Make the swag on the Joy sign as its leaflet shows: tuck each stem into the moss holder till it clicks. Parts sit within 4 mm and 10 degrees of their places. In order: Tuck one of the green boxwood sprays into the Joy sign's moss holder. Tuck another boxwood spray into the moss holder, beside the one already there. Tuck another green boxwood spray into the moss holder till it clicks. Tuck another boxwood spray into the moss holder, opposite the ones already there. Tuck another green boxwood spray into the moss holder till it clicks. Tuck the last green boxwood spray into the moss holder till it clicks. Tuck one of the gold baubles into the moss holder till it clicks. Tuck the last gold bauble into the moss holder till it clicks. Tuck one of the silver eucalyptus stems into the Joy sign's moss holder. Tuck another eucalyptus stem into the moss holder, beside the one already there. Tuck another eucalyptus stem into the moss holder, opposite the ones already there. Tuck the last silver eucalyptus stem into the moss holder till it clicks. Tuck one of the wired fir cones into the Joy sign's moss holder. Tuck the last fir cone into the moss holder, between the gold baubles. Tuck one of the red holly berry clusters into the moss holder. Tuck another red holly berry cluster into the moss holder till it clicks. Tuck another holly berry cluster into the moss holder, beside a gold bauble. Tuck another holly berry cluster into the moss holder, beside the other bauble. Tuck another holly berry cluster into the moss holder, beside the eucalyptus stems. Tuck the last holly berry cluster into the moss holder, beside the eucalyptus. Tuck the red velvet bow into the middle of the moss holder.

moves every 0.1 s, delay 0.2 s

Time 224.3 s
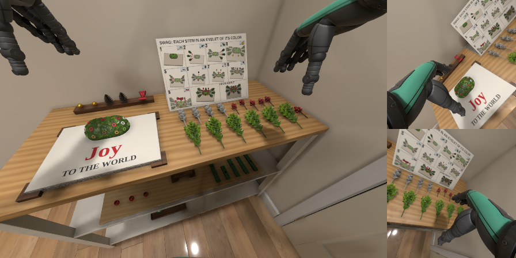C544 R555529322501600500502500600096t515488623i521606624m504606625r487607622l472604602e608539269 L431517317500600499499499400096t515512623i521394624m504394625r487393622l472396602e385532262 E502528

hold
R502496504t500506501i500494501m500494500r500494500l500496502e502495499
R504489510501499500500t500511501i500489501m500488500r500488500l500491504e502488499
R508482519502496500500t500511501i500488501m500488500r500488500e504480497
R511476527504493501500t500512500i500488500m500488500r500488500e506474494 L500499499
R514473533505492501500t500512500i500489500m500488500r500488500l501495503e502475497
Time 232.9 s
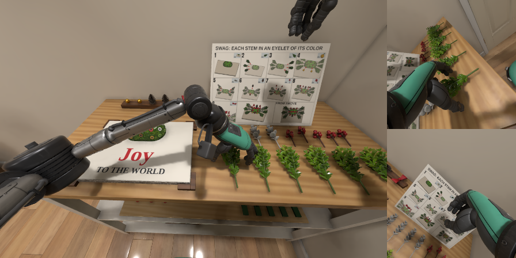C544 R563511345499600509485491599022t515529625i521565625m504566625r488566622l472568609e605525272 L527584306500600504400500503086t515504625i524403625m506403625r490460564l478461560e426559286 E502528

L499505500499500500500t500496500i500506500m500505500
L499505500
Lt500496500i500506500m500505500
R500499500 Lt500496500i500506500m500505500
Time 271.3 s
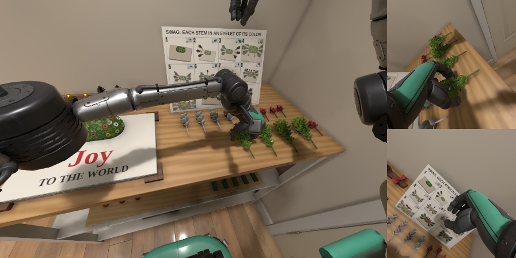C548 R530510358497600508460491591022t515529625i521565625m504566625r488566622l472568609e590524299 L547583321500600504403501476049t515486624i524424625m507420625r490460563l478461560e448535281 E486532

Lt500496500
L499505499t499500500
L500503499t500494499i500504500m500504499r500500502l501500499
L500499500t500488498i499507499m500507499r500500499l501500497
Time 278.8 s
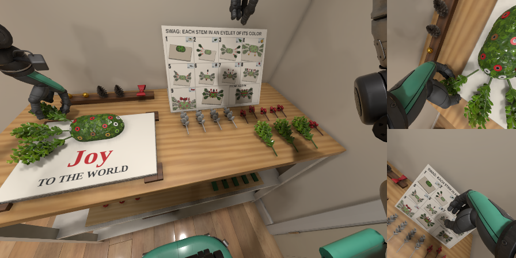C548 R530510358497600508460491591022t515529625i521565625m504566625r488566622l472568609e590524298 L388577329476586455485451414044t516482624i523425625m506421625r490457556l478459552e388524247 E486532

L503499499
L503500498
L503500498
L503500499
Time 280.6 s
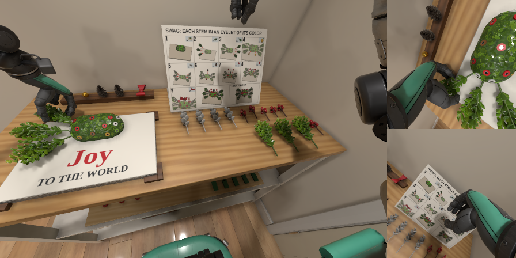C548 R530509358497600508460491591022t515529625i521565625m504566625r488566622l472568609e590524298 L393578327475586455485451414044t514481624i523425625m506421625r490457556l478459552e387523246 E486532

Lt503483497
L501499500500500500500
hold
L501498500
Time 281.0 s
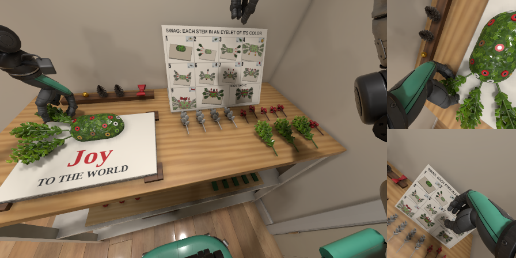C548 R530509358497600508460491591022t515529625i521565625m504566625r488566622l472568609e590524298 L394578327475586455484450415042t514480624i523426625m506422625r490457555l478459551e387523246 E486532

hold
hold
L502498500
hold
L502499500t503483497i499509499m500509499
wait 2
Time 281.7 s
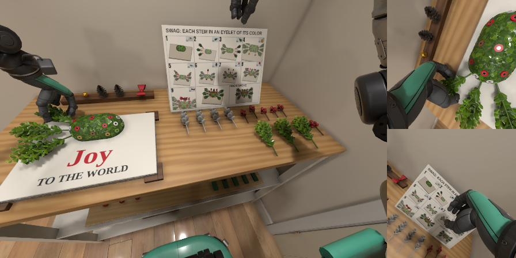C548 R530509358497600508460491591022t515529625i521565625m504566625r488566622l472568609e590524298 L394578327475586455484450415040t515479624i523427625m506422625r490457555l478459551e387523246 E486532

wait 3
Lt501488498i499504499m500506498
L500498501t500496500i500501500m500502500
Lt500501500i500499500m500499500
Lt500501500i500499500m500499500
Lt500501500i500498500m500498500
Lt500502500i500497500m500498500
Lt500506500i500492500m500495500r500501501l500501501
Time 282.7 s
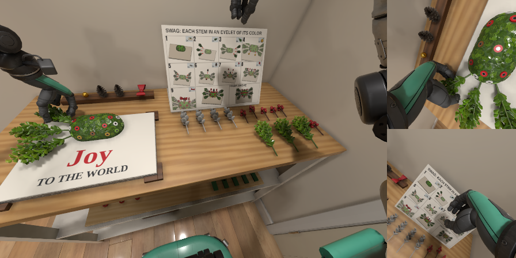C548 R530509358497600508460491591022t515529625i521565625m504566625r488566622l472568609e590524298 L394578327475586455484450415042t515481625i524428625m506421626r490457555l478459551e387523246 E486532

Lt500507499i499491500m500494499r500501502l501501504
Lt500505500m500497499r500500505l500501503
Lt500502500i500498500m500501499r500501504l501502503
Lt500502500i500498500m500501500r500501507l501502503
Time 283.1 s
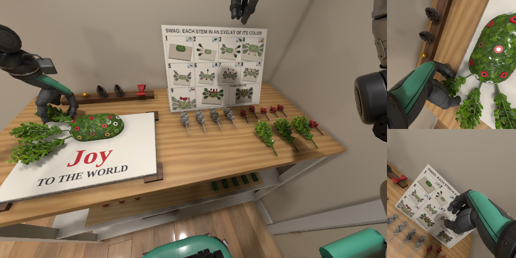C548 R530509358497600508460491591022t515529625i521565625m504566625r488566622l472568609e590524298 L394578327475586455484451415056t515488624i523418625m506416625r490458558l478460554e387523246 E486532

L501500501t500505500i500496500m500497500l501501503
L502499503r500501504
L502496504t500503500r500500502l501500502
L503492504
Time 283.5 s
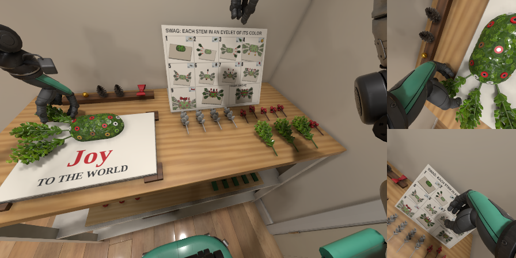C548 R530509358497600508460491591022t515529625i521565625m504566625r488566622l472568609e590524298 L394578328475586455484450415063t515492624i523415625m506414625r490460565l479461558e388523247 E486532

L505486506r500500501
L506482508l500499501
L508480509
L508480510
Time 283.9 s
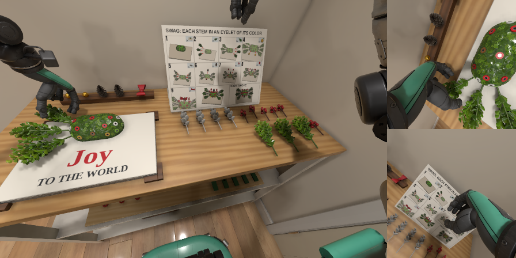C548 R530509358497600508460491591022t515529625i521565625m504566625r488566622l472568609e590524298 L396572331475586455484450415064t515493624i523414625m506413625r490460566l479461559e390521250 E486532

L507482509
L505486506
L502493503
L501497501
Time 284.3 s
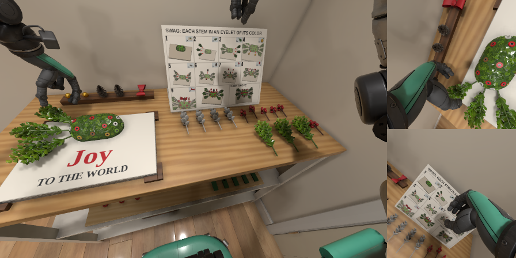C548 R530510358497600508460491591022t515529625i521565625m504566625r488566622l472568609e590524298 L399566334475586455484450415064t515493624i523414625m506413625r490460566l479461560e393519254 E486532

hold
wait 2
L505497498503501498500t500494500i500506500m500506500
L510494496507503496500t500488500i500511500m500511500
L512493494511505494500t500488500i500512500m500512500e484499479
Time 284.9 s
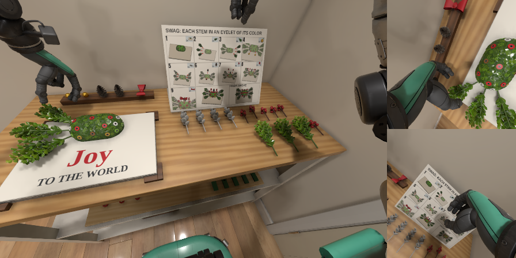C548 R530510358497600508460491591022t515529625i521565625m504566625r488566622l472568609e590524298 L400565334476587456483452414062t515492624i523415625m506415625r490460566l479461560e393519253 E486532

L511494493513506493500t500489500i500512500m500512500
L510494492513506492500t500490500i500511500m500512500
L510496492513506491500t500491500i500505500m500505500
L511496493513506490500t500497500i500504500m500504500
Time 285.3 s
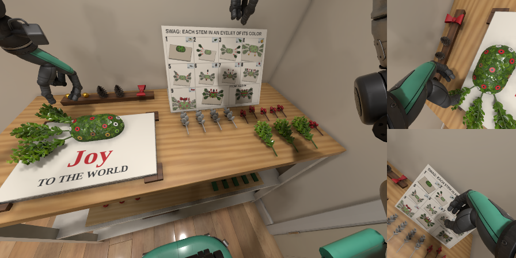C548 R530510358497600508460491591022t515529625i521565625m504566625r488566622l472568609e590524298 L405563333481595474473469409032t515477624i523431625m506430625r490460566l479461560e386520244 E486532

L511496493513506490500i501500500m500501500
L511495493512506490500t500497499i500503499m500504499r500500499l500500499
L511496493512506490500t500498500i500501500m500501500r500500499l501500500
L511496492511505491500t500495499i500502500m500502499l500500499
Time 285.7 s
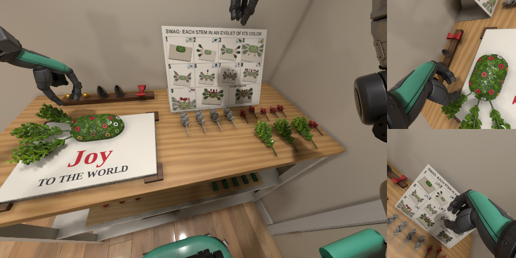C548 R530510358497600508460491591022t515529625i521565625m504566625r488566622l472568609e590524298 L410561331493600494462491408024t515473624i524434625m506434625r490460566l479461560e380524233 E486532

L511496493510504492500t501491498i499505499m500504499r500500497l500500498
L507497496506503494500t500501500i500499500m500499500r500500501l500500501
Lm500498501r500500501l500500501
Li501497501
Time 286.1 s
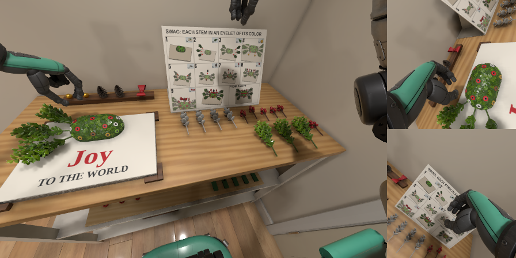C548 R530510358497600508460491591022t515529625i521565625m504566625r488566622l472568609e590524298 L414560329503600508456508410014t516466623i523438625m506437624r490460564l478461558e378527225 E486532

hold
B500500502
L500499499 B499498511
B498495527
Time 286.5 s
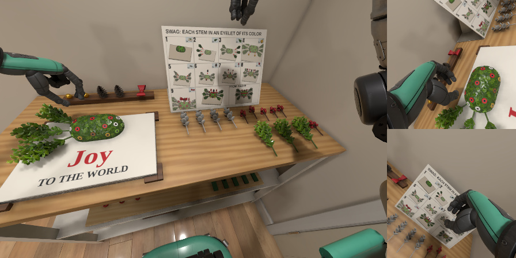C548 R530510358497600508460491591022t515529625i521565625m504566625r488566622l472568609e590524298 L414560329504600508456509411022t515472624i524435626m506435625r490460566l478461559e378527225 E486532

B498492544
B497490556
B497488561
B497489558
